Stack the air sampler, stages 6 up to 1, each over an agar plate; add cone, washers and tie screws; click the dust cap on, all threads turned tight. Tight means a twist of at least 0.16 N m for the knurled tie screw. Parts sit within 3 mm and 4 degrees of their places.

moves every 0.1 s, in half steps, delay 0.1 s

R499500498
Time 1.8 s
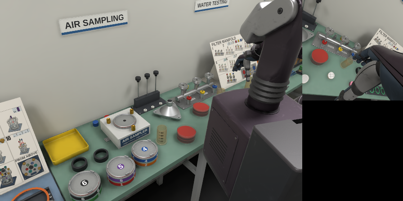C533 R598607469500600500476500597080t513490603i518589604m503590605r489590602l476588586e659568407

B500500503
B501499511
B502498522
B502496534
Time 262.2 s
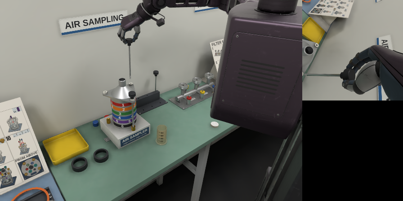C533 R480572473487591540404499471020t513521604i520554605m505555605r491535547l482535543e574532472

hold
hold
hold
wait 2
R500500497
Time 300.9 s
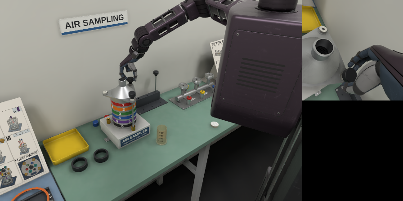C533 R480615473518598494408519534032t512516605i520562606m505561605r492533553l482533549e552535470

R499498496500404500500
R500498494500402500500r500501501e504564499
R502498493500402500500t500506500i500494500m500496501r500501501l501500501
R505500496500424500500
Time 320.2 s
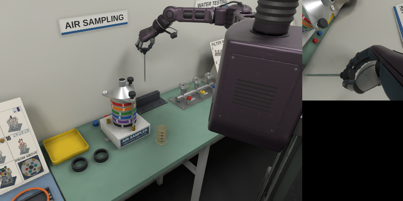C533 R493592505485590540406500466020t512522604i521555605m505556605r491535548l482535543e582548471

R434442411498512501500
R434442411498510501500t503520493i498489496r500501499l500501500e446474502
R433442410498510501500e436470499
R433440410498510501500e429462495
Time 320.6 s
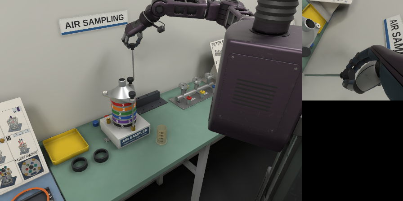C533 R481581488489591541404500473020t512522604i521555605m505556605r491535547l482535543e573544472

R435442409498512501500e427468492
R435440409500512500500e419464485
R436446410500510500500e414464479
R437454414500508500500e417464474
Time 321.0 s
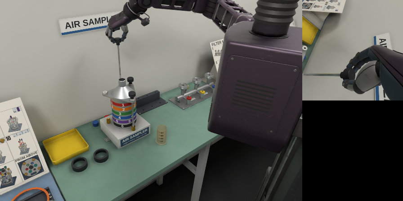C533 R468570470492591541402500481020t513522604i520555605m505556605r491535547l482536543e558537470

R446478425498508501500
R459506443498508501500
R475534461498506501500
R487546479500504500500
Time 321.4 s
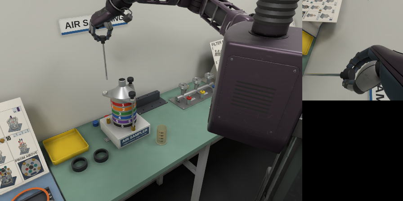C533 R457565456494591541401500486020t513522604i520555605m505556605r491535547l482536543e544533466

R498540491
hold
hold
R502498496
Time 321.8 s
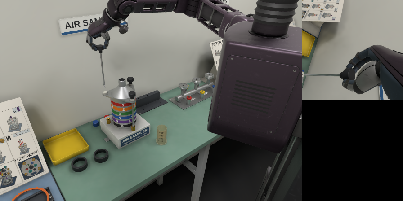C533 R455573454495591541401500488020t513522604i520555605m505556605r491535547l482536543e542536466

hold
R500500497
R500506497
R500512497
R500516497503502500500
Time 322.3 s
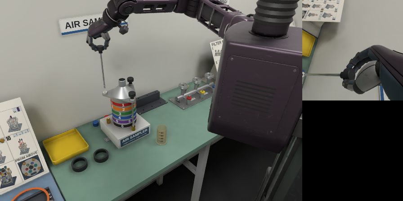C533 R455573454495591541401500488020t513522604i520555605m505556605r491535547l482536543e542536466

R500516497
R502516496
R502512496
R502510499
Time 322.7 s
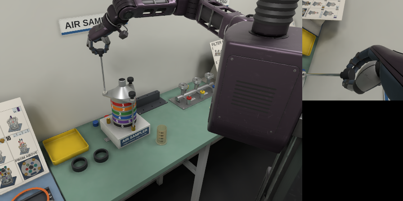C533 R455577454495591542401500489020t513522604i520555605m505556605r491535547l482536543e541538466

R500510497
hold
hold
hold
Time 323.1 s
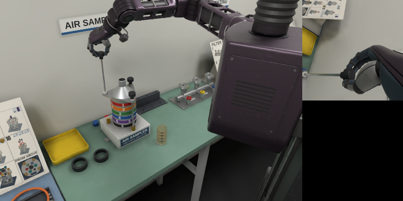C533 R455579454495591542401500489020t513522604i520555605m505556605r491535547l482536543e541539466

R502506496
R503514497
R502520499
R500522497
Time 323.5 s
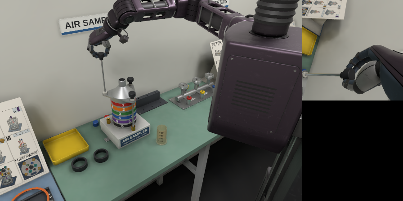C533 R455580454495590542401500489020t513522604i520555605m505556605r491535547l482536543e541540466

R500534497e501510502
R502550496
R502568496
R502578496
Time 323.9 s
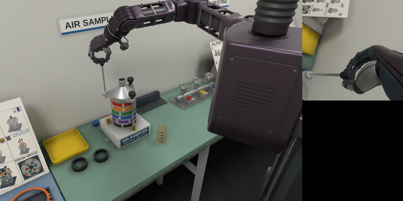C533 R455587454495591542401500489020t513522604i520555605m505556605r491535547l482536543e541542466

R502580496
R503578497
R503572497
R500558497
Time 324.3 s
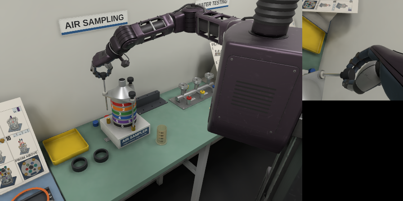C533 R455602454495591542401500489020t513522604i520555605m505556605r491535547l482536543e541550466

R500534497
hold
hold
hold
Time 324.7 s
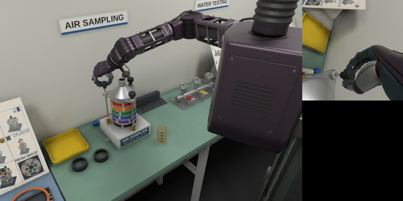C533 R455611454495591542401500489020t513522604i520555605m505556605r491535547l482536543e540555466

R500500497e500496500
R500504497e500498500
R500510497
R502514496
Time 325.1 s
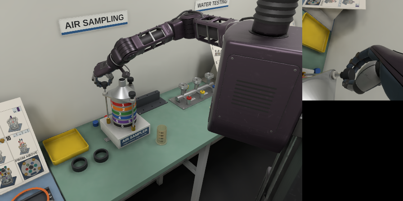C533 R455611454495591542401500489020t513522604i520555605m505556605r491535547l482536543e540555466

R502516496
R500514497
R500508497
hold
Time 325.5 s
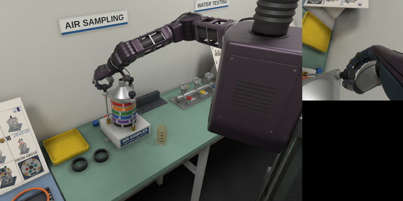C533 R455614454495591542401500489020t513522604i520555605m505555605r491535547l482536543e540556465

hold
Rt502516496i498491498m500493498
Rt501505499i499497499m500497499
Rt500499500i500501500m500501500
Rt500497500i501503500m500503500
Rt500495500i501505500m500505500
Ri500506500m500505500r500500503l500498502
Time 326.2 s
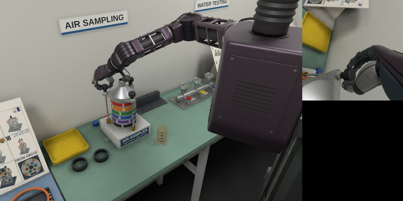C533 R455615454495591542401500489026t512519604i521558605m505558605r491535547l482536543e540557465

Ri499504500r500499503l500499502
Rt500499500r500499506l500499504
R500500497499496498500r500500504l500499502
R502500499489474491500r500500503l501498503
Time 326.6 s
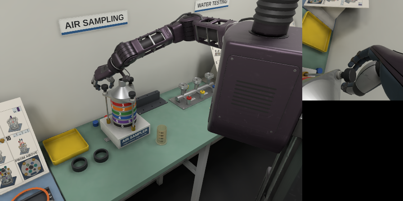C533 R455615454495591542401500489033t512516604i520562605m505562605r492534552l482534546e540557465

R504498502480450483500t500501500r500500502l501499503
R501494504475438480500l501500503
R498494504475436477500r500500501l500500502
R496494501478436474500r500500501
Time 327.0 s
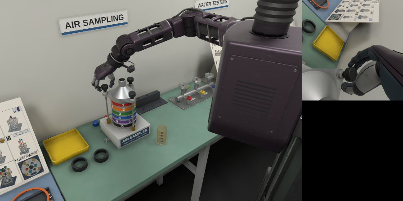C533 R456615455495596528410507458033t512517604i520562605m505562605r492534554l482533549e541553466

R496494498481430469500
R496496495484422463500r500499501
R498496491487434469500
hold
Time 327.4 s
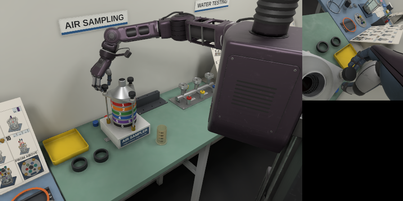C533 R455614455506599516442516420033t512517604i520562605m505562605r492534555l482532550e530555461

R502498496499490496500
hold
hold
R502500499t500505500i500496500m500495500
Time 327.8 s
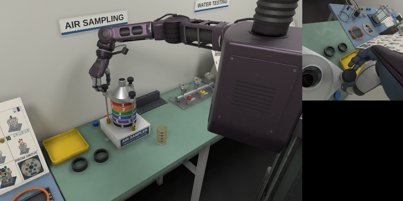C533 R455614454508599514450517415033t512517604i520562605m505562605r492534556l482532550e524557456

R499500498502500499500
R502500499i500496500m500495500
Rt500501500i500501500m500500499
Rt501508498i500498499m500498499r500500499l500500499
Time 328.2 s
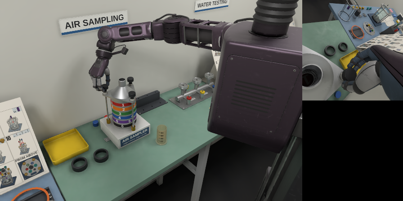C533 R455614454509598515451517415025t512520605i520558605m505558605r492534556l482532550e524557456

R500498497501502502500t502515496i499494499m500494498r500500497l501500498
R500498497501510502500t501513497i499495499
R500498497500526500500t501514497i499494499m500493498l501501498
R499498498502566499500i500494499r500500498l501500498e532482525
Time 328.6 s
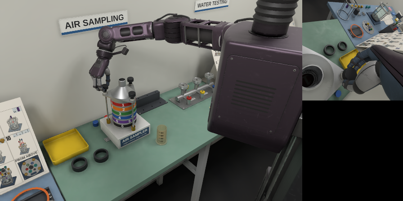C533 R455614455509598515447517417022t513522604i519557605m505557605r492534553l482533548e525556457

R497498500502602499500t501515496i500493499m500492498r500500498
R498498501501618502500r500500498l500500498
R498498501500616503500t502516495i499493498r500500498l500500498e527456519
R498498501498612501500r500500498
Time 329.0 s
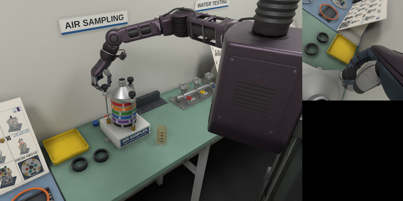C533 R455614455517598507408518466022t512522604i521557605m506557605r492533551l483533546e532552462

R500500500498610501500t502513497i498494499m499493498r500500498l500501498
R500500500500614500500t501511497i499496499m499495498r500501498e489486494
R501498502500622500500t501510497
R503498503500628500500t501509498i499496499m500496499l500501499
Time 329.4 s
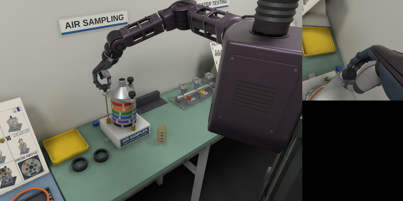C533 R455615455517598494409518538022t512522604i520557605m505556605r492534548l482534544e532545462

R503498503501634502500r500501499e450488466
R503500500501634502500t502512497m500495499e434474451
R503500500501632502500l500501500e429464439
R504498499500622500500t501508498i500498499m500498499e435468437
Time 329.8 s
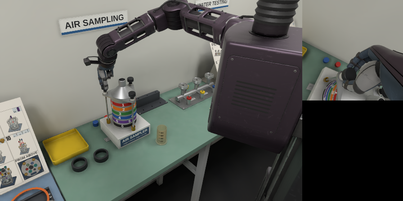C533 R455615455505598483471517594022t512521604i520556605m505556605r492535547l482535543e524543456

R503498500500586500500t500502500i500499500m500499500l500499500e451478450
R502498499500544500500t500499500i500502500m500502500l500499500
R502498499500508500500t501497500i500504500m500504500
R502498499500474500500t501497500i500505500m500505500e508488506
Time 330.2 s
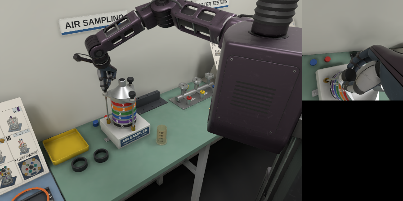C533 R455614455496599483520517596025t511519605i520557605m505557605r492535547l482534543e514538447

R499498498500428500500i500503500
R497498497500390500500t500498500e552494548
R498500494500372500500t500499500e566520562
R498500494500370500500m500501500r500499502l500500501
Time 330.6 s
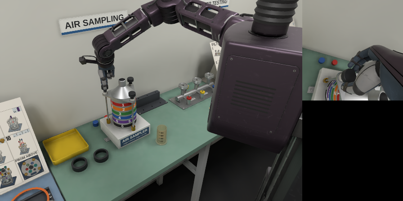C533 R455614455506599484470517594032t512516605i520561605m505561605r492535547l482534543e519536451

R498498494500368500500t501500500i500501500r500499505l501499504
R496498493500372500500t501501500e545510530
R496498493500380500500
R498498494498390501500r500500502l500500501
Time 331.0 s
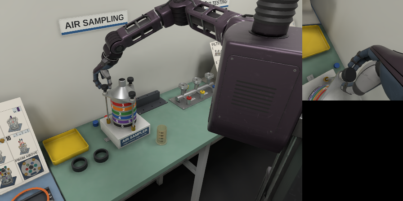C533 R455615455517598494409518537033t513516605i520562605m505562605r492534552l482533546e530540460

R500498494498392501500l500500501
R502498496500390500500r500500502l500500501
R503498495502386499500l500500501
R502500493500380500500r500500502l500500501
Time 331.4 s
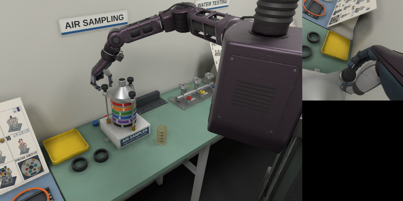C533 R455614455517598506407518467033t513516605i520562605m505562605r492534554l482533548e532547462

R503500492500386500500t500505500i500496500m500495500l500500502
R502500493498418501500
R503498495501454502500t500505500i500496500m500495500
R503498497t500502499i500501500m500500499
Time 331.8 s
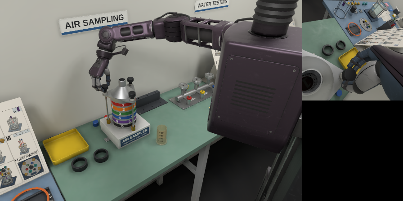C533 R455614454510598514446517417026t513519605i520559605m505558605r492534555l482533550e525555457

Rt500508498i500499500m500498499r500500499l500500499
Rt501515496i499495499m500494498r500500497l500500498
Rt501513497l501500498
Rt501514497i499494499m500492498l501501498
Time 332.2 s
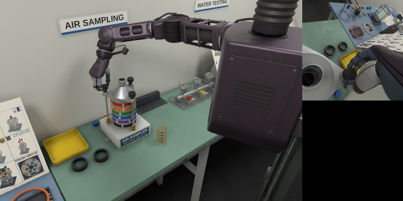C533 R455614455509598515450518415022t513522604i520557605m505557605r492534554l482533548e524556456

R500498497500508500500r500500498l501501498
R500500497500520500500t501514496r500500498
R499500498500556500500t501513497i500496499m499494498r500500498l500500498e530484522
R497500500502596499500t501510497i500497499m499495498r500500498l500500498
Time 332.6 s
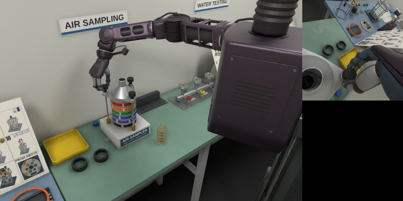C533 R455614455510598514442518420022t513522604i520557605m506556605r492534551l483534546e525555457

R498498501500616500500r500500498
R498498501500614503500r500500498l500500498
R498498501500612503500t500512497i499495499m500494498r499501498e514446507
R498498501498612501500t501516496i499494499m500493498l500501499e499458498
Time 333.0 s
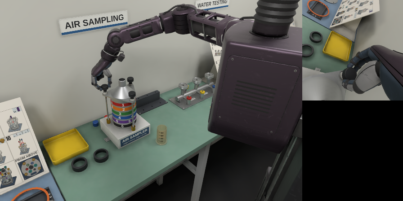C533 R455615455517598504404518480022t513522604i520557605m505556605r492534549l482534544e532549462

R500498500500612500500t501517495i499493498m500492497e495492497
R500498503500620500500i499493498r500501499
R501500504501628502500t501515496m500492498
R503498503501632502500t501514496i499495499m500493498r500501499e453496469
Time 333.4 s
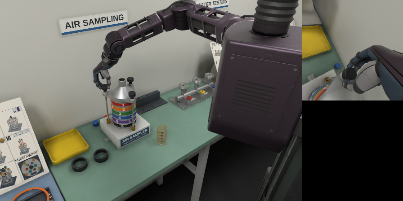C533 R455615455515598491417518553021t513522604i520556605m505556604r491535547l482535543e531545462

R504498502501634502500m500494498e442480457
R504500502500632500500t500513497e432466442
R506500500500626500500t500509498i499497499m500496499e429462432
R503498500500594500500t500503500i500499500m500499500
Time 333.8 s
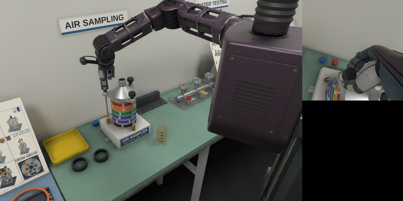C533 R455615455502598483488517598022t513521604i520556605m505556605r492536547l482535543e521542454

R503498500502554499500t501499500i500502500m500501500
R503498500500512500500t501498500i500504500m500503500
R502498499500482500500t501497499i500505500m500505500e505488503
R499498498500438500500i500503500m500504500
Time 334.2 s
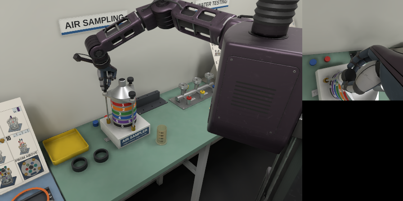C533 R455615455497598483519517597028t512518605i520559605m505558605r492536547l482535543e514540447

R496498495500398500500
R498500494500374500500t501500500e558502553
R499498496500368500500r500500501l500500501
R498498494500368500500i500501500m500501500r500499503
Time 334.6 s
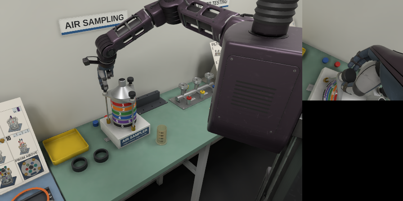C533 R455615455509598485454517587031t513516604i520561605m505561605r492536547l482535543e521537454

R496498493500370500500t499500500l500498504
R496498493500378500500t499500500r500499505l500499503e534516524
R498498494498388501500r500499504
R500498494498394501500r500499504l501499503
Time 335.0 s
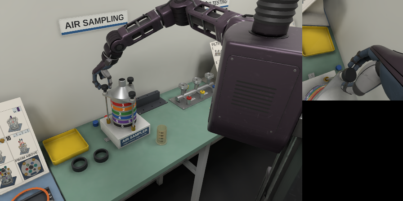C533 R455615455518598497404518522032t513516604i520562605m505562605r492534552l482534547e530540461

R503500495500392500500
R503500495500388500500r500500502
R503498495500380500500l500500501
R502498493500380500500t500505500i500496500m500496500l500500501
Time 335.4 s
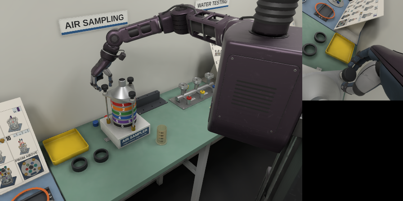C533 R455615455516598509413518453032t512516604i520562605m505562605r492534555l482533549e531549462

R502498493500410500500
R502500493501448502500i500496500m500496500
R502498496501480502500t500501500i500501500m500501500
Rt501507499i499499500m500498500r500500499l500500499
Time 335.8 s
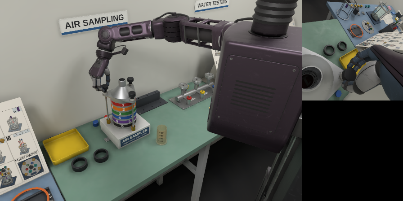C533 R455615454509598515449518416025t513520604i520558605m505558605r492534555l482533550e524555457

Rt501515496i499495499m500495498r500500497l500500498
Rt502520494i499491498m500491497l501500498
Rl501500498
R502498496500506500500t502519494i499491498m500491497r500500498l501501498
